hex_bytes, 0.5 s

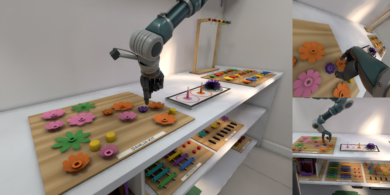R 5 202 542, 0 100 0, 19 0 98, 28, tips 15 17 124, 15 76 125, 6 44 74, -10 40 66, -21 39 60. Base. Camera 261, -1 35 94, 100 2 0

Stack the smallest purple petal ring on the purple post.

8CA73986D8037FE865B4E800800800800800800800800800800800800800800800800800800
